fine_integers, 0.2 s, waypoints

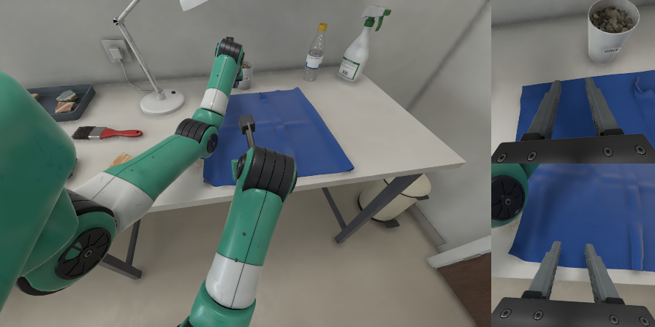R 271 383 173, 2 67 -74, 100 -3 0, 37. L 276 785 172, 4 70 -72, 100 -5 0, 38. Base. Head 80 50. Camera 213 76 553, 11 63 -77, 98 -17 0
27051,38293,17281,-18222,-17655,-7077,3721,27568,78549,17184,-18208,-17321,-7399,3752,0,0,0,13963,8742

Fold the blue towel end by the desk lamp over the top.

27103,38288,17286,-18224,-17655,-7088,3721,27621,78542,17188,-18212,-17322,-7409,3752,-5033,76,-2,13958,8743
